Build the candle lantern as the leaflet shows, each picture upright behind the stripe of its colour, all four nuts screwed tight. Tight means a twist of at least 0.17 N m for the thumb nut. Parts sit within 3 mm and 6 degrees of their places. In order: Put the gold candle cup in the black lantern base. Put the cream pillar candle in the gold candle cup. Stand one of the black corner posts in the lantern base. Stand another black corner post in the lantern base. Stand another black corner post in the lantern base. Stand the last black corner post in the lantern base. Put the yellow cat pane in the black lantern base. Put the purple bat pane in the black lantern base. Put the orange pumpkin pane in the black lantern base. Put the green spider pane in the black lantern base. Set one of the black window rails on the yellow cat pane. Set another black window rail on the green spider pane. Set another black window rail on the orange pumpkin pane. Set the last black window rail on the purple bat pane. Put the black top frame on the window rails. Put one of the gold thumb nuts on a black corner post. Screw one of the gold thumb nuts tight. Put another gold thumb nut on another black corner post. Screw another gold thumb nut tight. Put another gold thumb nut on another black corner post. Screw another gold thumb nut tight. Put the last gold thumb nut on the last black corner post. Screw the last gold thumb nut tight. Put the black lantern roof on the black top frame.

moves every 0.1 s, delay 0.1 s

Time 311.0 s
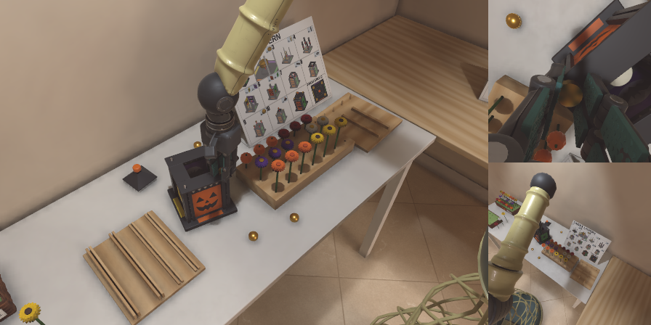C546 R485675413500600500419500559022e550518431

hold
R500498500500501500515
R499498500500501500514
hold
hold
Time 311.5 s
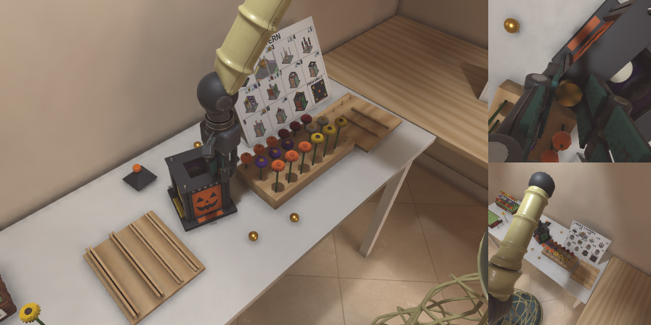C546 R484675413500600500421500561036e550518431

R501501500
hold
hold
hold
R500492499
